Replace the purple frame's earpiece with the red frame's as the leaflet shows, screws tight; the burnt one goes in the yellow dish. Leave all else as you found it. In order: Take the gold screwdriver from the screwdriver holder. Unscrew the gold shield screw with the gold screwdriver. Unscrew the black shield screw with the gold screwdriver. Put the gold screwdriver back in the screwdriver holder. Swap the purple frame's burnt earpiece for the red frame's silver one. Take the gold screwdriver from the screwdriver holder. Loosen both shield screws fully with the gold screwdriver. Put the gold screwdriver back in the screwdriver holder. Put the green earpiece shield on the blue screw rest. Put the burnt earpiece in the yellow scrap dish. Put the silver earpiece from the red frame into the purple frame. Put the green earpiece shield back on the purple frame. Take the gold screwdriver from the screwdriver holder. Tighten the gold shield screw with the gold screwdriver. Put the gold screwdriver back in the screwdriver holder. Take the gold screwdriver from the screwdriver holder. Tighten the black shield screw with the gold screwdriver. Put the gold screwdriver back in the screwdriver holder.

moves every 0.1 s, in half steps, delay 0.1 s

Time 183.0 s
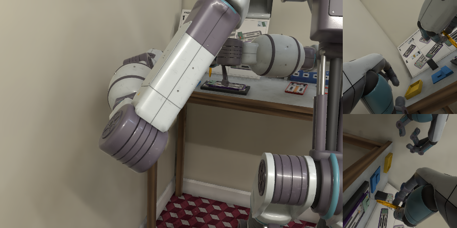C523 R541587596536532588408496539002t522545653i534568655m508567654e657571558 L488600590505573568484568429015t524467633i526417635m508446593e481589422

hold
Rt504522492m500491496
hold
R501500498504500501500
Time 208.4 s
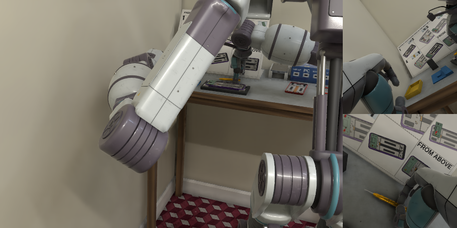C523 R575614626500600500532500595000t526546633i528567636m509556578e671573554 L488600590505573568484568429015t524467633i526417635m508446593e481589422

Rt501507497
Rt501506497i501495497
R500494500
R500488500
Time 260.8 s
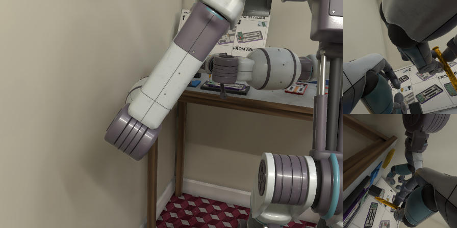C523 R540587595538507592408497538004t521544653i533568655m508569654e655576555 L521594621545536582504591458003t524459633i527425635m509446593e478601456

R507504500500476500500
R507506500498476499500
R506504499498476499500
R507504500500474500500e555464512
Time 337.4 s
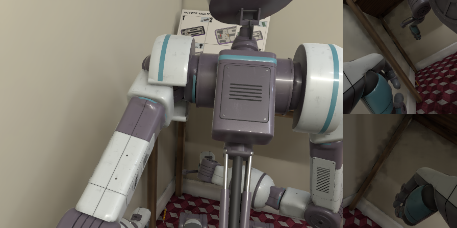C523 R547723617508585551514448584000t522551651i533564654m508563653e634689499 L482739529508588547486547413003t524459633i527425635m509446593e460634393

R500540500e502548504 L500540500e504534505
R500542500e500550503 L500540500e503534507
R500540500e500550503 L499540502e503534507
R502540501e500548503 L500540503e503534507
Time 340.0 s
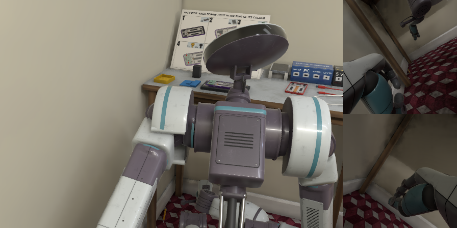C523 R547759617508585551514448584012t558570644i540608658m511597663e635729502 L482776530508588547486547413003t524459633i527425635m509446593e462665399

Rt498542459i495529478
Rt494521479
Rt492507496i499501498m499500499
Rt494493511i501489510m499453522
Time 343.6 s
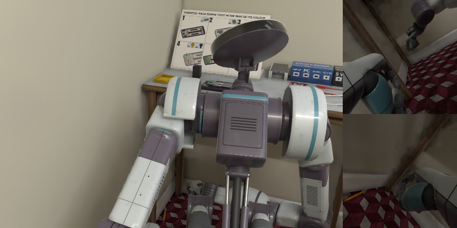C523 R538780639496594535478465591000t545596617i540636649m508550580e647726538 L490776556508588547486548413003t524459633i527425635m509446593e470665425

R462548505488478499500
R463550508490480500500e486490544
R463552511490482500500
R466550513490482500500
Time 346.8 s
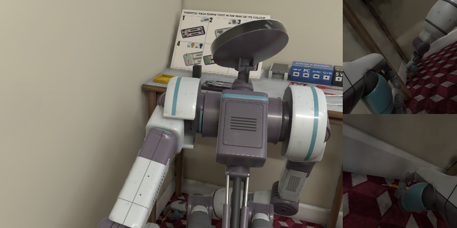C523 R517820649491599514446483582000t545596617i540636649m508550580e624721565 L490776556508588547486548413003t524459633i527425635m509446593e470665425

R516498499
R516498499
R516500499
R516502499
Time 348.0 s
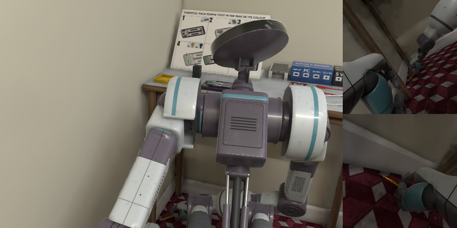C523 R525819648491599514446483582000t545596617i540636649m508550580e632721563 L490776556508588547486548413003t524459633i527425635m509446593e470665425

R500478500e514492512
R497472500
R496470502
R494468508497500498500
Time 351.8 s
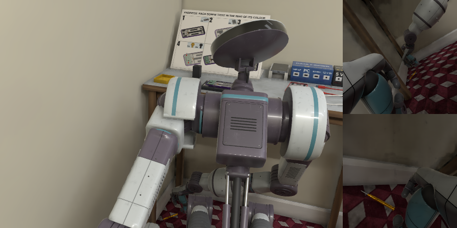C523 R521806660499600500449500586029t524524634i524592637m508554593e627710582 L490776556508588547486548413003t524459633i527425635m509446593e470665425

R492510504t500510500i501491499
R491512503t500507500
R491512503i500495500
R492512504t500500499
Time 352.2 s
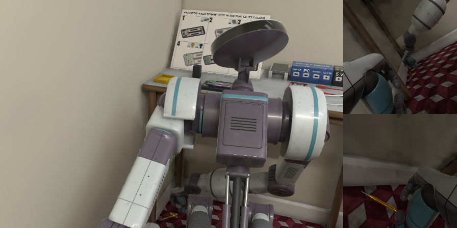C523 R519808661499600500449500586014t524534634i526582635m508554593e624711582 L490776556508588547486548413003t524459633i527425635m509446593e470665425

R494510505t500500499i500498500
R494510505t500502500i500499500
R492508504t500499500
R493506503t501501500i501497499m500500498
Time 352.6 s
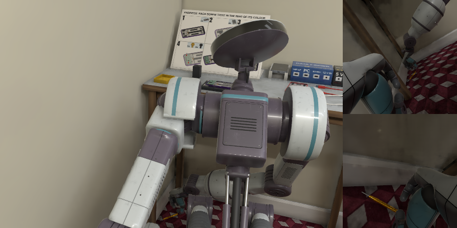C523 R517811662499600500449500586011t524535633i526580635m508554593e621711582 L490776556508588547486548413003t524459633i527425635m509446593e470665425

Rt500501500i500499500m500500499
Rt500501500i500499500
Rt500503499i500498499m500500499
Rt500502500i500501500m500500501
R500502500
R498510503500498500500
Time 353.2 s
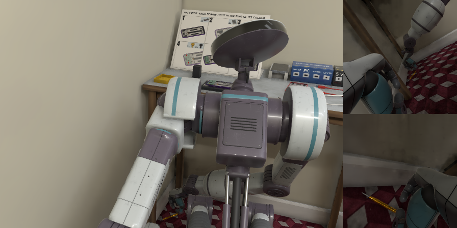C523 R517811662499600500449500586008t524537633i526578635m508554592e620711582 L490776556508588547486548413003t524459633i527425635m509446593e470665425

R497518505e484494509
R498520503500498500500
R498520499
R498522499
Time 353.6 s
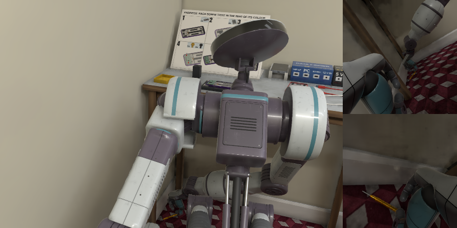C523 R516815663500600500448500585009t524538633i526579635m508554593e617710583 L490776556508588547486548413003t524459633i527425635m509446593e470665425

R500520500
R502516501
R502514501
R500512503
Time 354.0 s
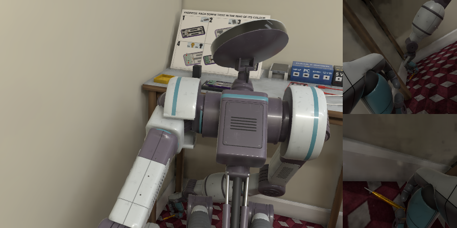C523 R516819662499600500448500585009t524538633i526579635m508554593e614711582 L490776556508588547486548413003t524459633i527425635m509446593e470665425

R500508500
R498504499
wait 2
Rt500503500i500497500
Rt500504500i500496500
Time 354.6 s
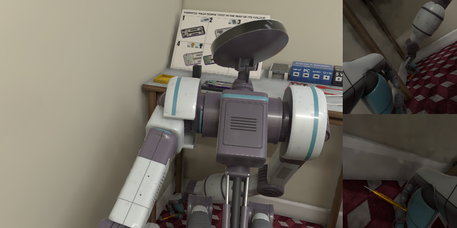C523 R516820663499600500448500585009t524538633i526579635m508554593e613711582 L490776556508588547486548413003t524459633i527425635m509446593e470665425

Rt500504500i500496500
Rt500503500i501496501
Rt500503500i501496501
Ri501496500
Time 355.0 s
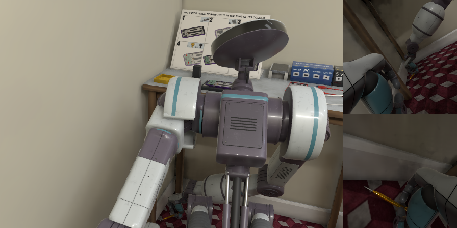C523 R516820663499600500448500585002t524542633i527574635m508554593e613711582 L490776556508588547486548413003t524459633i527425635m509446593e470665425

Rt500503500i500495500
Rt500504500i500495500
Rt500504500i500495500
Rt500500499i500499499
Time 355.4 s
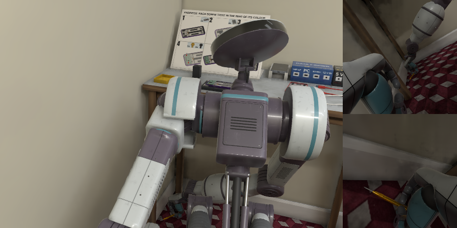C523 R516820663499600500448500585000t524545634i527570636m508554593e613711582 L490776556508588547486548413003t524459633i527425635m509446593e470665425

Rt500501498i500498498m500500498
Rt501503498i501497498m500499496
hold
Rm500500496
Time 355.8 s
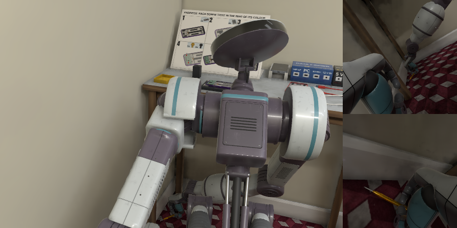C523 R516820663499600500448500585000t524545633i528569635m509554589e613711582 L490776556508588547486548413003t524459633i527425635m509446593e470665425

Ri500497499m500500496
Rt500503499m500500496
Rm500500496
hold
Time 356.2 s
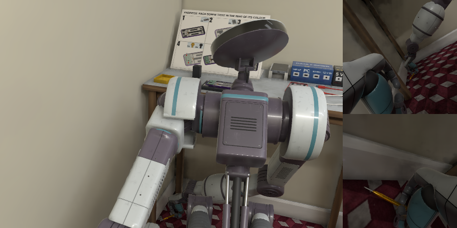C523 R516820663499600500448500585000t524545633i527569635m509554585e613711582 L490776556508588547486548413003t524459633i527425635m509446593e470665425

R502500501m500500496
R503496500
R503490500i501496499m500501497
R503486500
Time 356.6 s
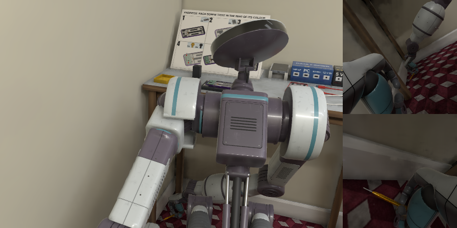C523 R517820662499600500448500585000t524545633i527569635m509554581e614711582 L490776556508588547486548413003t524459633i527425635m509446593e470665425

R503486500
R503484500t501504498m500501499
R504482501
R504482501
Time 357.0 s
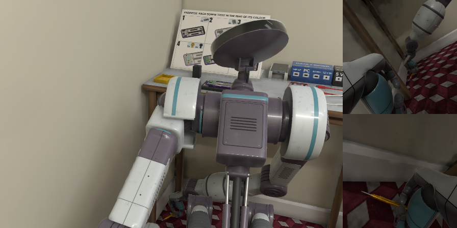C523 R517816662499600500448500585000t524545633i528568635m509555579e616711582 L490776556508588547486548413003t524459633i527425635m509446593e470665425

R506482499
R503480500
R503486500e513492509
hold
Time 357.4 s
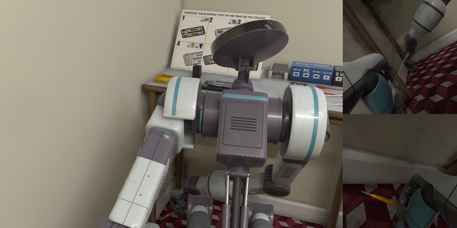C523 R518812662499600500448500585000t524546633i528568635m509556579e620711582 L490776556508588547486548413003t524459633i527425635m509446593e470665425

hold
hold
hold
R512486496503502500500
R525472493504506501500
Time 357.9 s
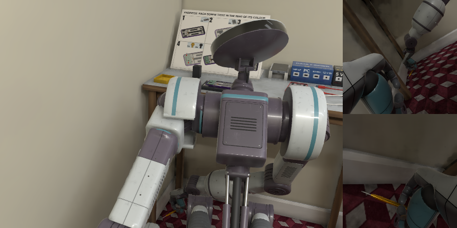C523 R518812662499600500448500585000t524546633i528568635m509556579e620710583 L490776556508588547486548413003t524459633i527425635m509446593e470665425

R528464491506508502500
R528462491507508500500
R531458490507510500500
R534454487509512501500
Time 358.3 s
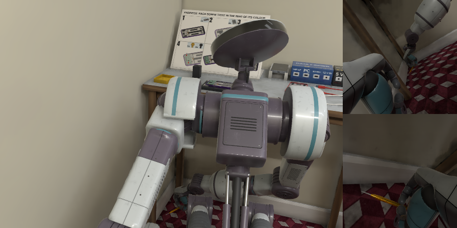C523 R524805661499600504452496588000t524546633i528568635m509556579e630712579 L490776556509588547486548413003t524459633i527425635m509446593e470665425

R536452484510514502500e550510467
R536452484512514501500
R537452482513516502500
R537448479515518503500
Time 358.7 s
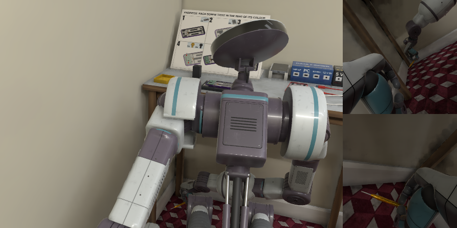C523 R532795658498599512461489592000t524546633i528568635m509556579e640714571 L490776556509588547486548413003t524459633i527425635m509446593e470665425

R536448476515520503500e534514451
R534448475516520501500
R534450472516520501500
R532452469518522503500
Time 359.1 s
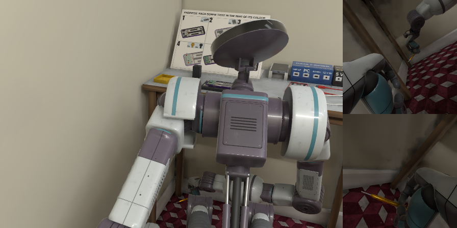C523 R539783653498597523475477594000t524546633i528568635m509556579e648717561 L490776556509588547486548413003t524459633i527425635m509446593e470665425

R532452469519522501500e512518448
R531454470519524501500
R528454473518524503500e504514456
R527458472518522503500
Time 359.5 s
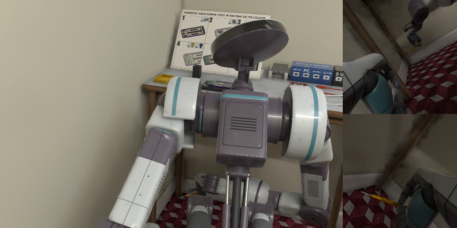C523 R547772648501594535491465593000t524546633i528568635m509556579e651721549 L490776556509588547486548413003t524459633i527425635m509446593e470665425

R526460474519522501500
R522464472517522500500t501504499i500496497
R517466475516520501500e490512469
R513472478513518502500
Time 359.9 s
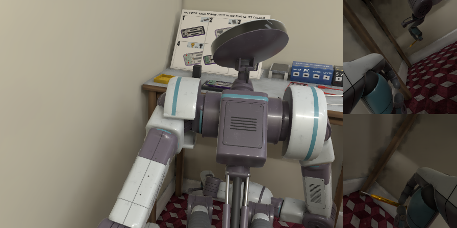C523 R552763642505588546507453588000t524546633i528568635m509556579e651724540 L490776556508588547486548413003t524459633i527425635m509446593e470665425

R506486487
R501498496504504498500
hold
hold
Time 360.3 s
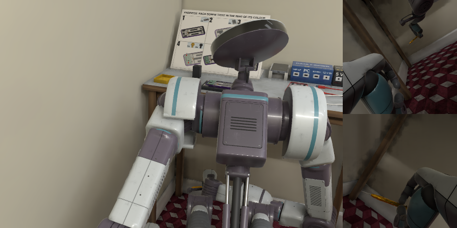C523 R554759639508585552514448584000t524546633i527568635m509556579e650725536 L490776556508588547486548413003t524459633i527425635m509446593e470665425

R500500500 B498500500
B490501500
B476503500
B461505501
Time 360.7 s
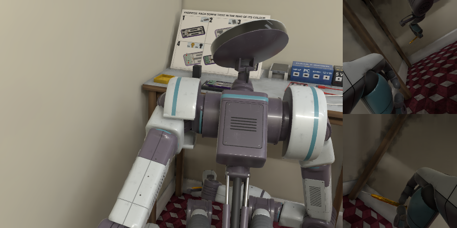C523 R554759638509585552514448584000t524546633i527568635m509556579e650725535 L490776555508588547486547413003t524459633i527425635m509446593e470665424

B451507501
B450507501
B456506500
B468504500
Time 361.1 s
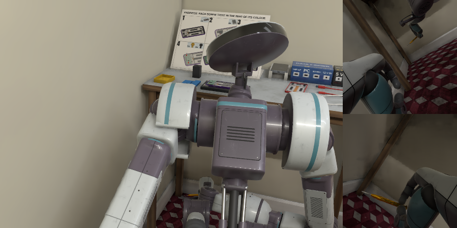C523 R548759620509585552514447584000t524546633i527568635m509556579e644725517 L484776536508588547486548413003t524459633i527425635m509446593e464665406

B485502500
hold
hold
hold
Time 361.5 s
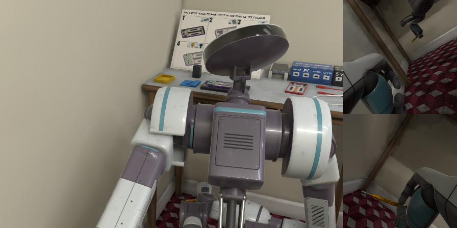C523 R545759611509585552514447584000t524546633i527568635m509556579e641725508 L481776528508588547486548413003t524459633i527425635m509446593e462665397

hold
hold
hold
R500496500 L500498500
R500490500e500492500 L500490500e498492499
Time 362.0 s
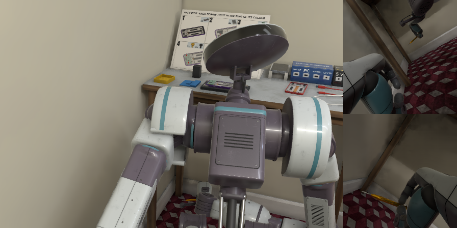C523 R546759612509585552514448584000t524546633i527568635m509556579e641725509 L481776528508588547486548413003t524459633i527425635m509446593e462665398

R500482500e500484500 L500480500e497484498
R500470500e500476500 L500472500e496476495
R500460500e498470499 L500464500e497470493
R500452500e498464499 L500454500e497464491
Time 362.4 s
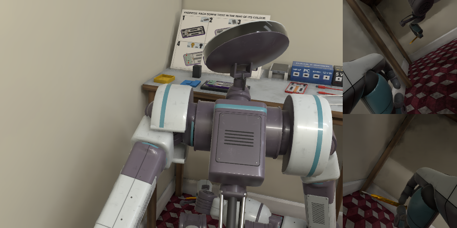C523 R546754612509585552514447584000t524546633i527568635m509556579e641720509 L481771528508588547486548413003t524459633i527425635m509446593e461660396

R500444500e498460499 L500446500e495460489
R499446502e498458499 L500448503e494462491
R499454502e498456499 L500454503e496466492
R500458500e500454497 L500458500e497468493
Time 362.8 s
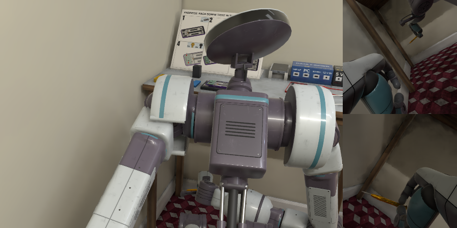C523 R546743612509585552514447584000t524546633i527568635m509556579e641714508 L481761528508588547486548413003t524459633i527425635m509446593e460653395

R500456500e500452497 L500458500e497466493
R500456500e500450497 L500456500503500500500e497466493
R500456500503500500500e500450497 L500456500e497466493
R500454500e500450497 L500456500500500500500e497464493
